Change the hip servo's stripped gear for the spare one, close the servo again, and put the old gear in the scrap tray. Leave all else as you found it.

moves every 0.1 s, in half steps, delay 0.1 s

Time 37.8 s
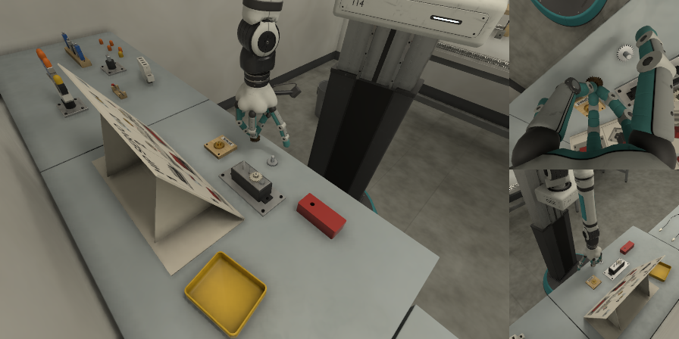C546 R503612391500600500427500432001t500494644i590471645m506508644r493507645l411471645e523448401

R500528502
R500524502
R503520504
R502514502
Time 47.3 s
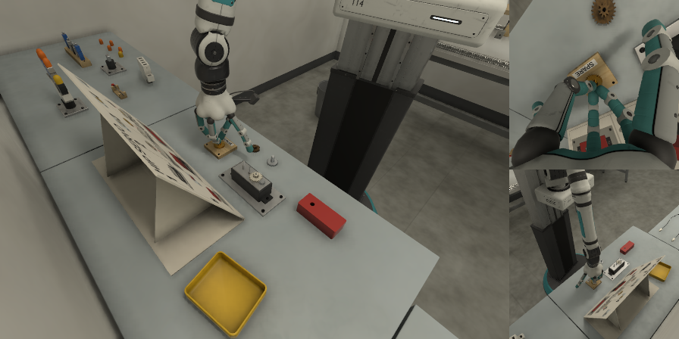C546 R478616391500600500427500432003t500491645i603467637m507507647r493508646l397467638e514459405

Rt500504501m495495502r504497501
Rt500503500r505495502
R502498500t500504498i499500501m494495496r504496497l497499497
R502498502t500508495i495501505m491490494r507493493l501500500
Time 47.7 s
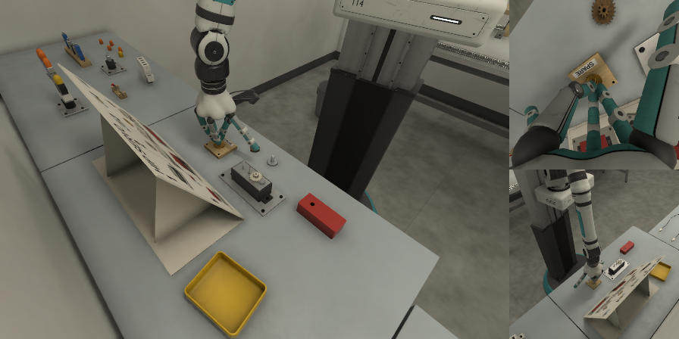C546 R478616391500600500427500432000t500494647i613464629m506506651r493506651l390465632e514459405

R502492502t500507496i494502505m492493495r506495493l504501503
R503484504t500504498i494502505m494495497r505496497
R502480502r505496497
R500482502i502499499l497499497
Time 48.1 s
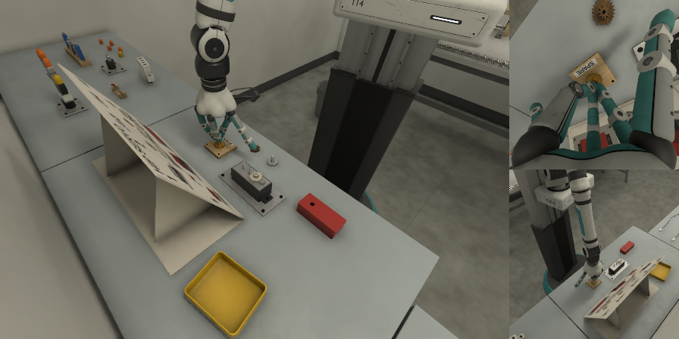C546 R478614391500600500427500432000t500495647i603466637m506505651r493506649l398467638e515458406

hold
hold
Ri501500499
Ri499501501
Rt500503498i498501501m494495497l496499497
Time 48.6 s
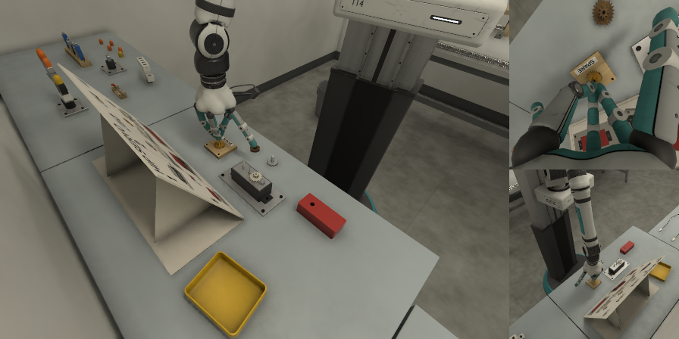C546 R478612391500600500427500432000t500495647i605466636m506505651r493506648l399467639e516456406

Rt500495502i499500500m500503501r500503501
Rt500474508i503499497m515524507r487521506
Rt500441507i507498494m535551504r466549505l491497492
Rt500435501i507498494m543561496r458559498
Rt500452495i505498496m534547490r470543494
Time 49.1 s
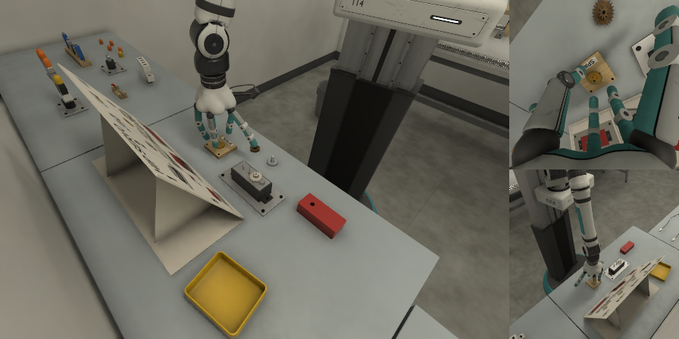C546 R478612391500600500427500432077t500452656i608465633m526536658r472537656l395466636e516456406

Rt500473493m519527489r485522493l494498495
Rt500483494i502499499m509512493r492511495l494498495
Rm504506495l494498494
Rr497504498l497499497
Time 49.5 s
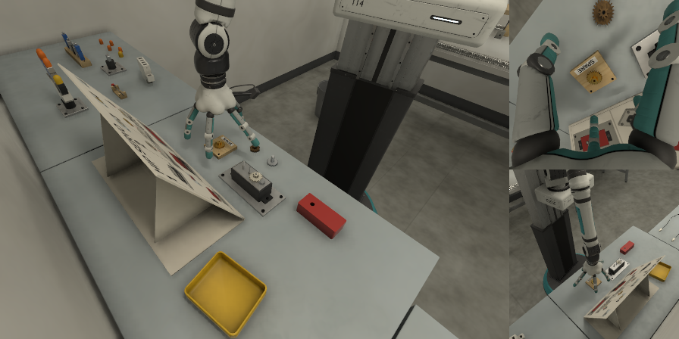C546 R478612391500600500427500432158t500411648i613463629m551570649r449570648l389464631e516456406

Rt500503500m501501499r500501499
Rt500509500m498497499r502497499
Rt500511500m496494500r504494500
Rt500511500m495492500r505492500
R500498500t500508500m494492500r506492500
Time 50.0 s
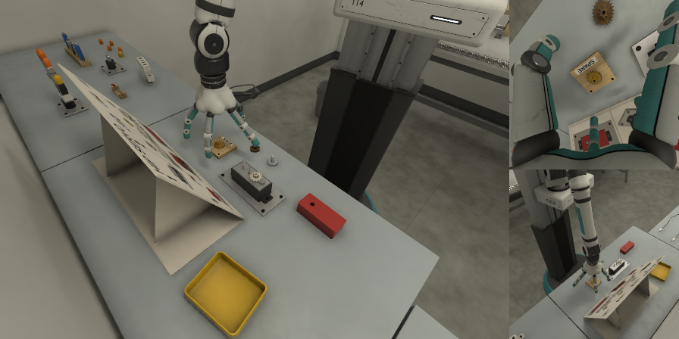C546 R478612391500600500427500432152t500418647i613463629m550569647r450569647l387463629e516456406

Rt500506500m494492500r506492500
Rt500504499m494492499r506492499
Rt500505500m494491500r506492500
Rt500506500m494491500r506492500
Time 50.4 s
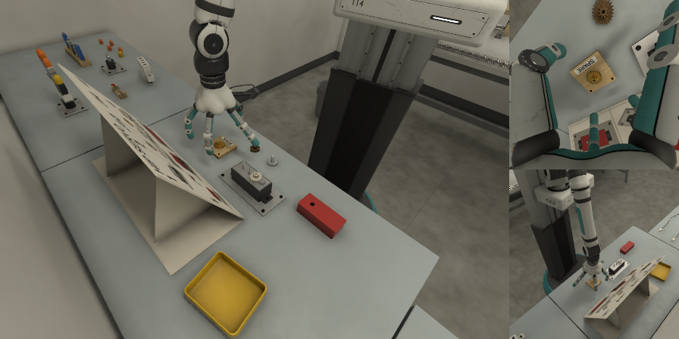C546 R478612391500600500427500432128t500427647i613463629m542558647r457558647l387463629e516456406

Rt500507500m493491500r507491500
Rt500507500m493491500r507491500
Rt500507500m493491500r507491500
Rt500508500m493491500r506491500
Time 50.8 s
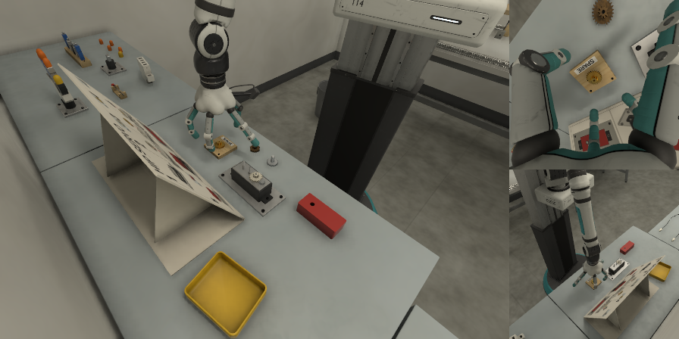C546 R478612391500600500427500432105t500435647i613463629m534547647r465548647l387463629e516456406

Rt500508500m493491500r507491500
Rt500508500m493491495r507491496
Rt500509500m493490491r507491492
Rt500510500m494491489r506491489
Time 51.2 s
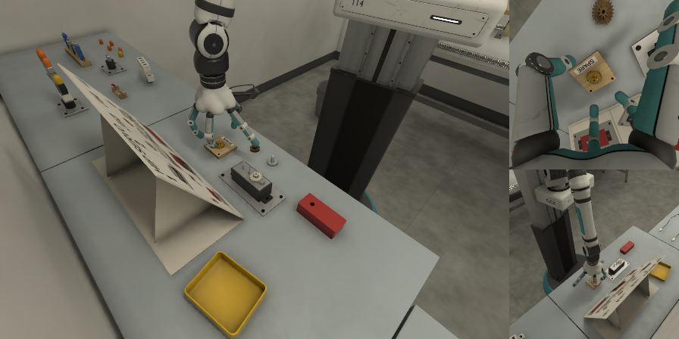C546 R478612391500600500427500432080t500445647i613463629m526536645r474537646l387463629e516456406

Rt500510497m494492491r506491490
Rt500511492m498497494r503496494
Rt500511489m498497497r503497497
Rt500510489r502498498
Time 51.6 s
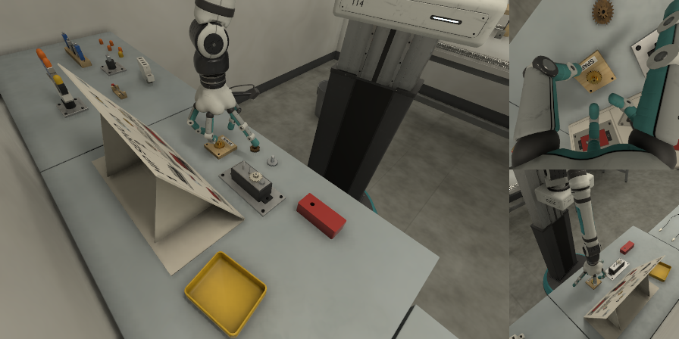C546 R478612391500600500427500432054t500459643i613463629m518526633r481526634l387463629e516456406

Rt500507496r500499499
Rt500503501i498501502m497495498r502496498l503501503
Rt500497501i500500499m499499500r500499500l501500500
Rt500501498i500500499l500500499
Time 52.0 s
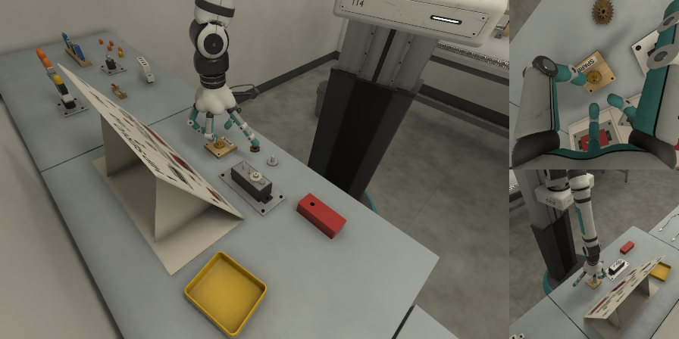C546 R478612391500600500427500432043t500469635i612463630m517523632r483524632l387464629e516456406

Rt500501497i501500499m499500500r501499500l499500499
Rt500507495i498501502m497495497r504495497l502501502
Rt500501499i501500500m501501501r500501501l499500500
R502500502t500501500
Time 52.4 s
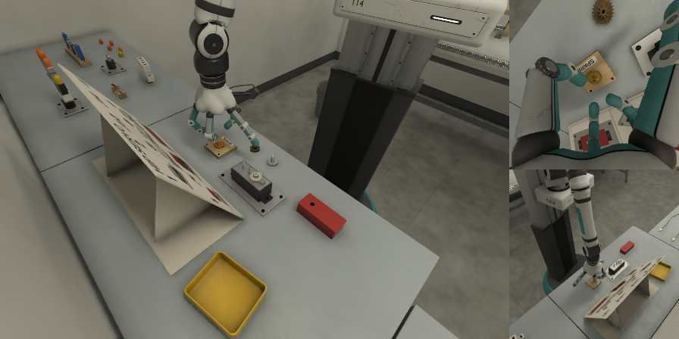C546 R478612391500600500427500432039t500471632i612464630m515521631r484521631l388464630e516456406

Rr498503502
Rt500500501
R502500502
hold
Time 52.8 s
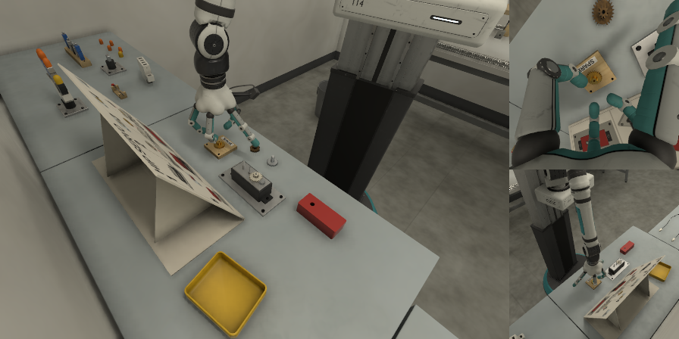C546 R478612391500600500427500432042t500471633i613463629m517523633r483523633l387464629e515456406

R502502502
hold
hold
R500500500
hold
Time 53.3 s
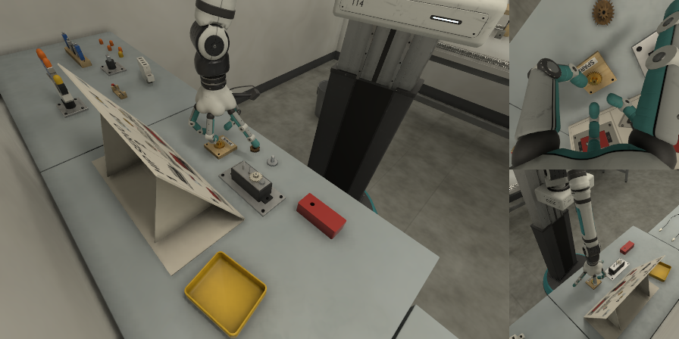C546 R478613391500600500427500432042t500471633i613463629m517523633r483523633l387464629e515457406

R502500502
hold
R502500502
hold
R502502502
hold
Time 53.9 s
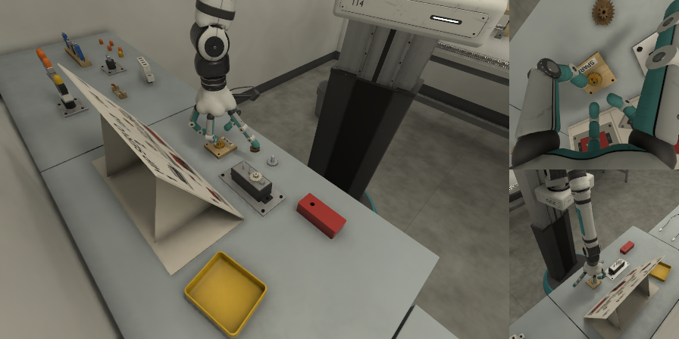C546 R478613391500600500427500432042t500471633i613463629m517523633r483523633l387464629e515457406

hold
R500500502
hold
R500500500
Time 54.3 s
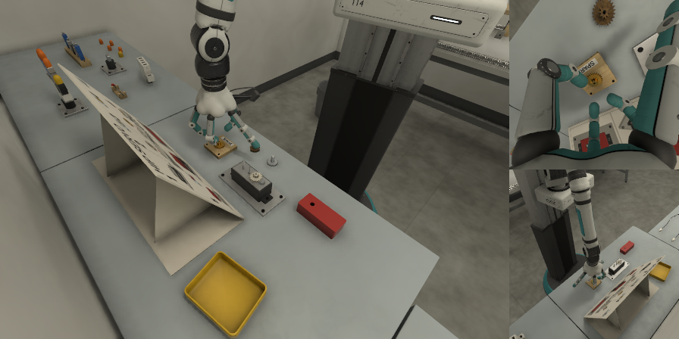C546 R478614391500600500427500432042t500471633i613463629m517523633r483523633l387464629e515458406

R500500500
hold
hold
R502500502
hold
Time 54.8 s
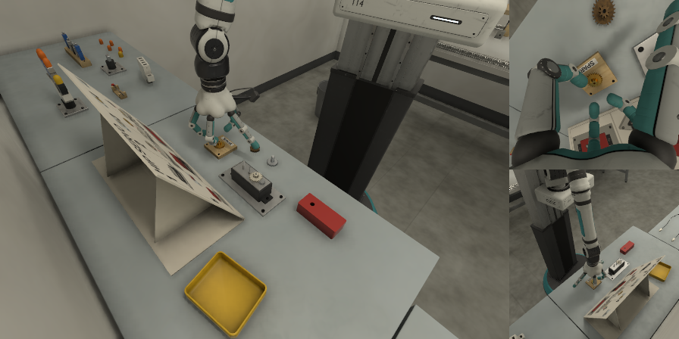C546 R478614391500600500427500432042t500471633i613463629m517523633r483523633l387464629e515458406

hold
hold
R500500500
hold
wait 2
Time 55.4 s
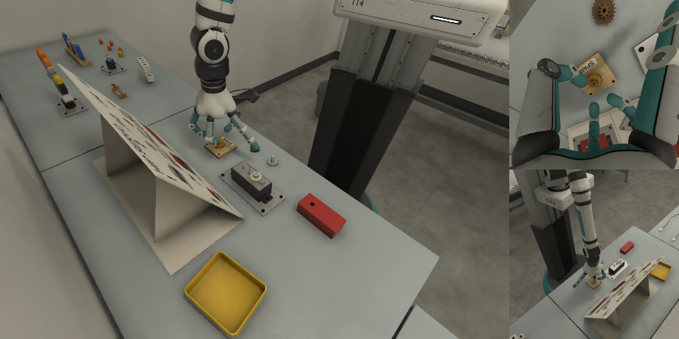C546 R478615391500600500427500432042t500471633i613463629m517523633r483523633l387464629e514458406

R502500502
R503500504
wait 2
R500500500
hold
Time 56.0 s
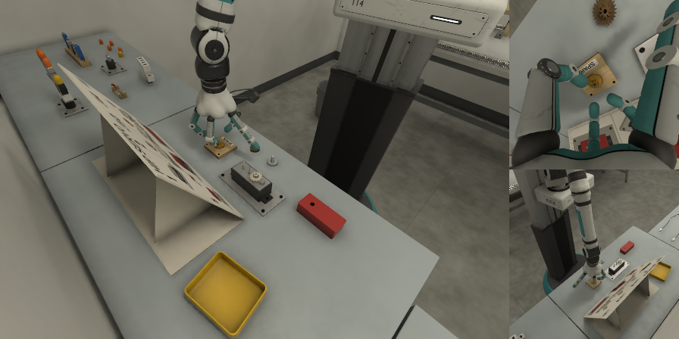C546 R478615391500600500427500432042t500471633i613463629m517523633r483523633l387464629e514458406

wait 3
R502498502
hold
hold
R502508502
R502518500
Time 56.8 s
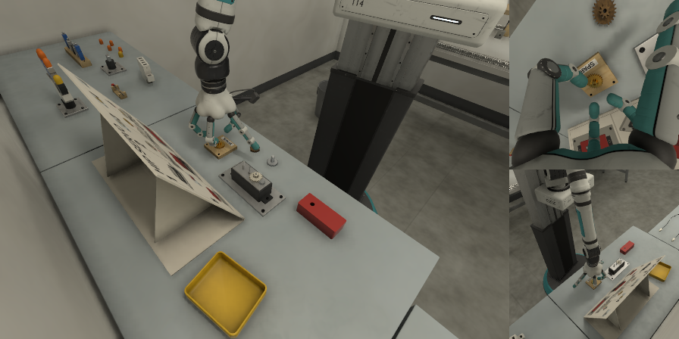C546 R478615391500600500427500432042t500471633i613463629m517523633r483523633l387464629e514459406

R502520500
R502520500
R500518502
R501514504
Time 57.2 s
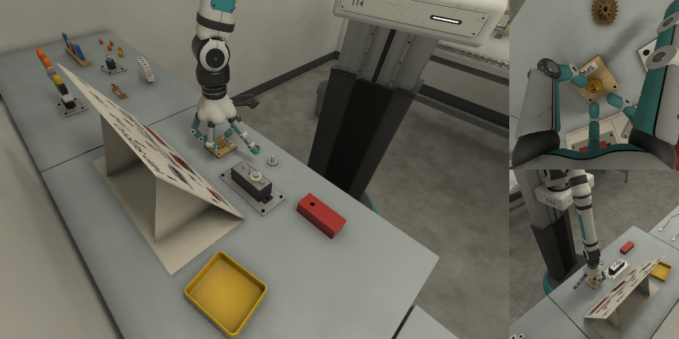C546 R478620391500600500427500432042t500471633i613463629m517523633r483523633l387464629e512462405

R500508502
R502506502
R502506500
hold
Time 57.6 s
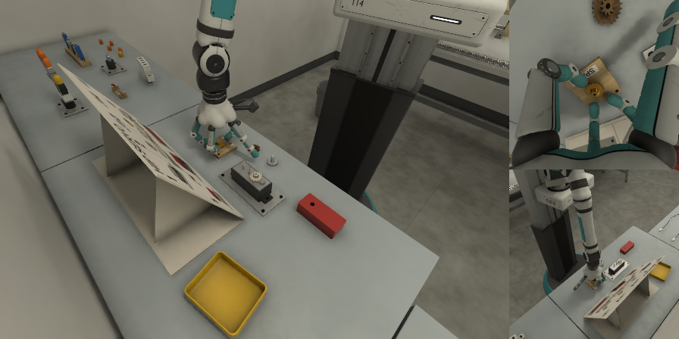C546 R478623391500600500427500432042t500471633i613463629m517523633r483523633l387464629e511465405

R500500500
hold
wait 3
R502500502
hold
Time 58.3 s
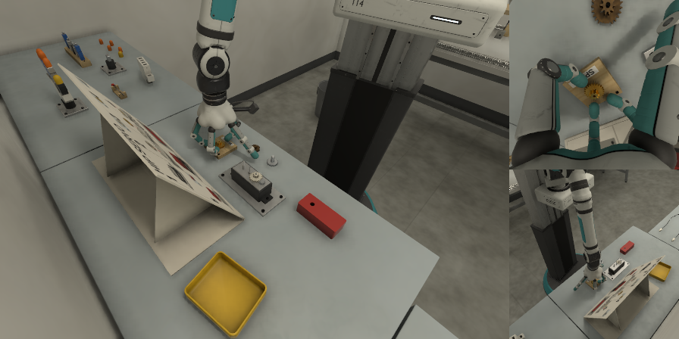C546 R478623391500600500427500432042t500471633i613463629m517523633r483523633l387464629e511465404

R500500502
hold
hold
R502500500
hold
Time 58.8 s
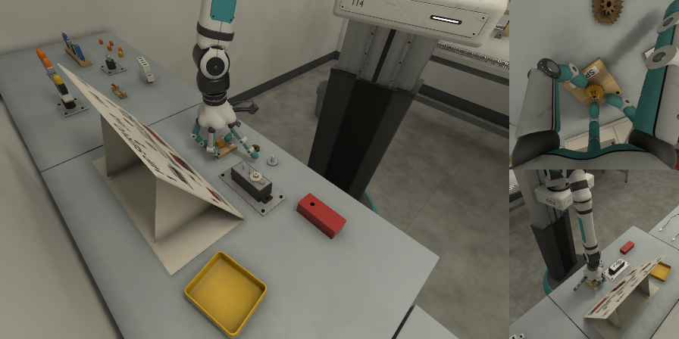C546 R477624391500600500427500432042t500471633i613463629m517523633r483523633l387464629e511466404

hold
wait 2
R502500502
hold
R500500502
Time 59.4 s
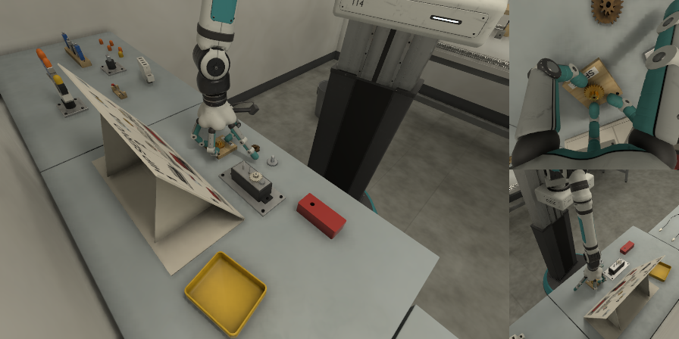C546 R478624391500600500427500432042t500471633i613463629m517523633r483523633l387464629e511466404

hold
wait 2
R502494500
R502492500
R502492502
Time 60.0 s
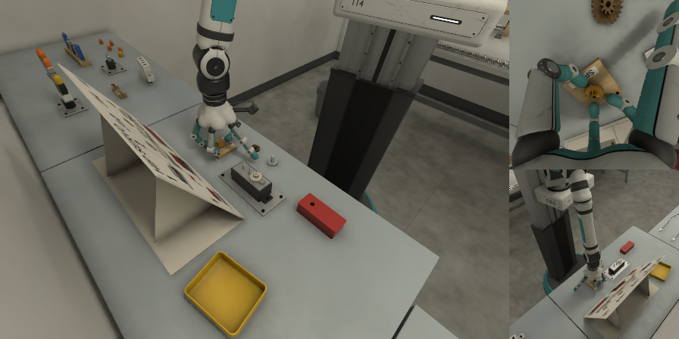C546 R478624391500600500427500432042t500471633i613463629m517523633r483523633l387464629e511466404

R502494502
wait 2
Rt500502500m499498500r501498500
Rt500506500m497496500r503496500
Rm497496500r503496500
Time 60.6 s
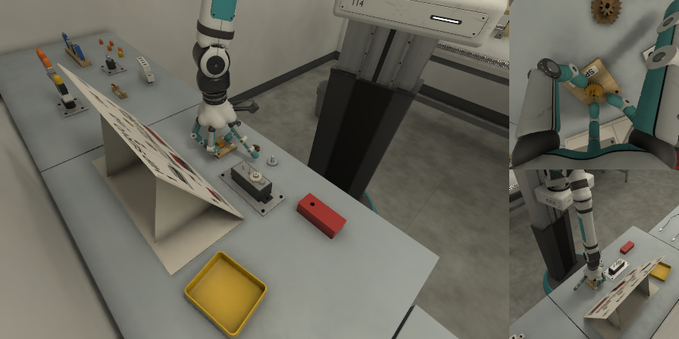C546 R478623391500600500427500432041t500472633i613463629m517523633r483523633l387464629e511465404

Rt500505500m497496500r503496500
Rt500504500m497496500r503496500
Rt500504500m497496500r503496500
Rt500504500m497496500r503496500
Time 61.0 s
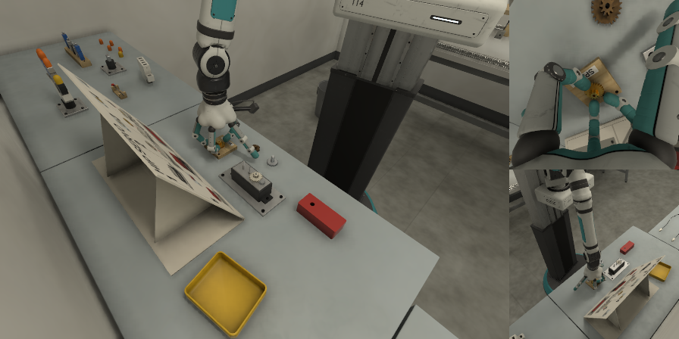C546 R478623391500600500427500432028t500479633i613463629m513518633r487518633l387464629e511465404

Rt500505500m497496500r503496500
Rt500505500m497496500r503495500
Rt500501499m499499499r501499499
R502498502t500502498i499500501m498498497r502498497l501500501
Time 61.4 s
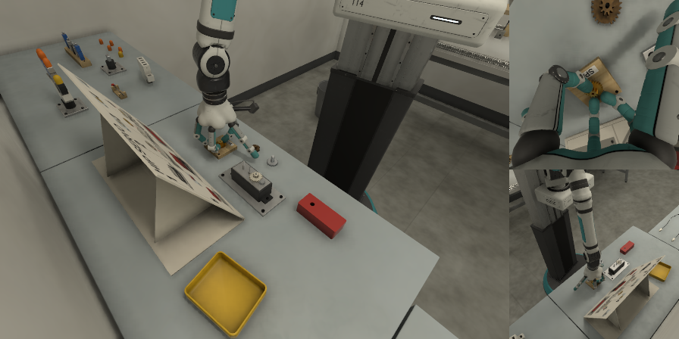C546 R478623391500600500427500432019t500483633i613463629m511515634r489515634l387464629e511465404

Rt500504496i496501503m497496495r503496495l504501503
Ri493502506l507502506
Ri494502505
Rt500502499i494502505m498498499r502498499l506502505
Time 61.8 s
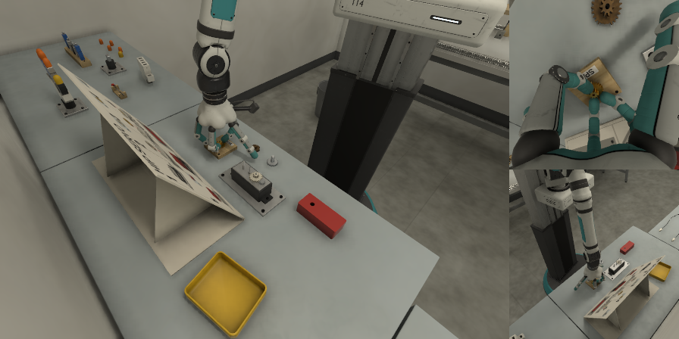C546 R478623391500600500427500432014t500486631i609465633m509512631r491512631l391465633e511465404

Rt500501500i494502505r501499500l506502505
Rt500500501i494502504m500500501r500500501l506502505
Ri495502504
Rt500501500m500499500r500499500l501500500
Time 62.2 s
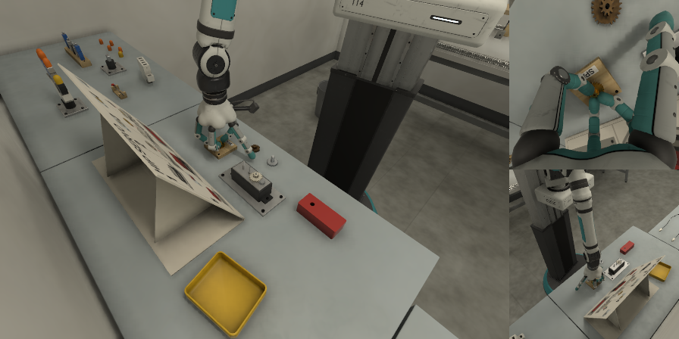C546 R478623391500600500427500432011t500487631i602467638m508511630r492511631l398467638e511465404

Ri497501502m499499500
R500498502i501499499r501498500
R500496502t500502499
R502494502i499500500m499498499l497499498
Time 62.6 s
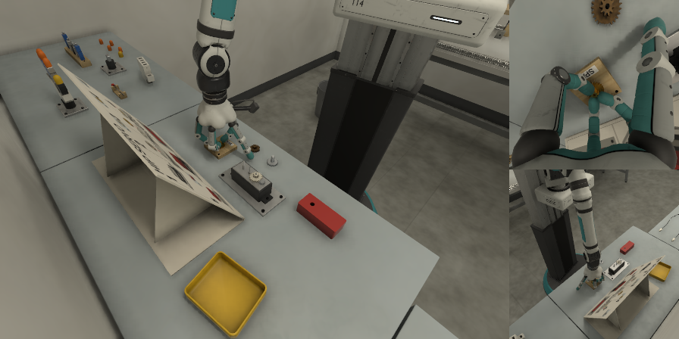C546 R478623391500600500427500432011t500487631i598468641m508511631r492511631l403468642e511465405

R502492502r501498499
R502492502l496499497
R500494502i497501502l496499497
R500494500t500502499i496502502m498498499r502498498l497499498
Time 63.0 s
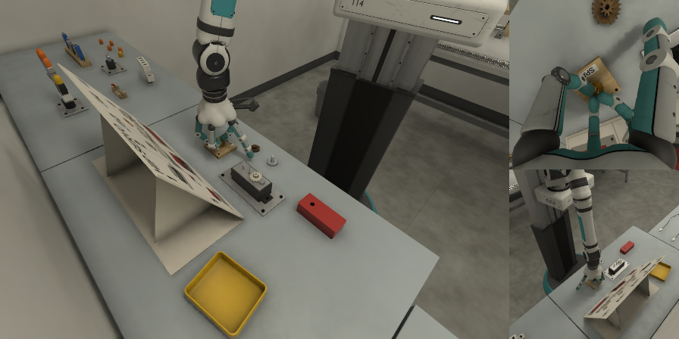C546 R478621391500600500427500432009t500487631i597468641m508510631r492510631l402468641e512464405

Rl498499498
Rt500503499i497501502
Ri496501502
Rt500503498l504501502
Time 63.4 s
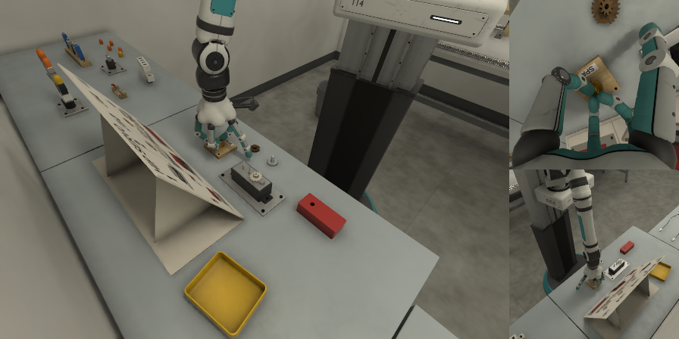C546 R477621391500600500427500432009t500488631i593470643m508510631r492510631l401468640e512463405

Ri498501501m498497498r502497498l506502504
Rt500503498i498500501l506502504
Rl504502502
hold
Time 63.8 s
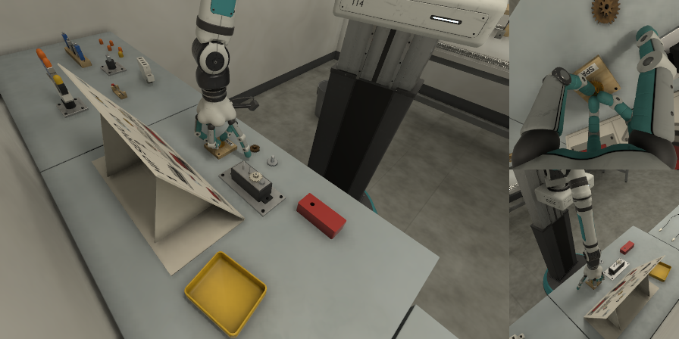C546 R478621391500600500427500432009t500488631i590471645m508510631r492510631l405469643e512463405

R500496502
R500492502r503498498l502501501
R502490502
R504488501
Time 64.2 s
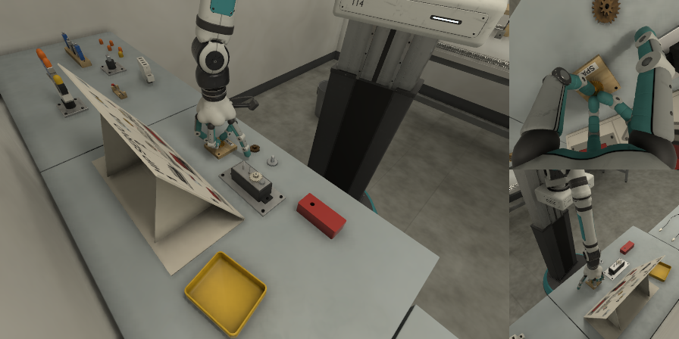C546 R477620391500600500427500432009t500488632i589471645m508510631r492510631l408471644e512463405

R502488500
R502490500
hold
R500496502
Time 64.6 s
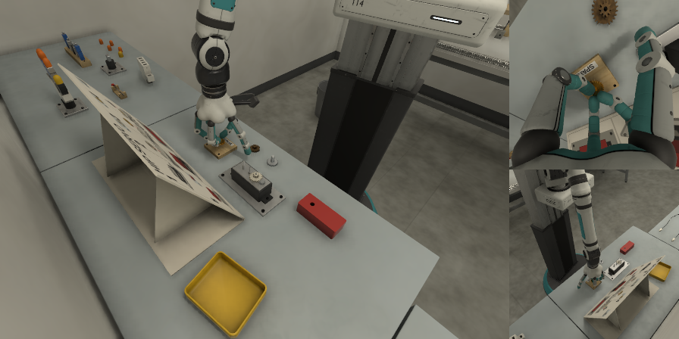C546 R478618391500600500427500432009t500488632i589471645m508510631r493510632l410471645e513461405

hold
hold
hold
R502490502
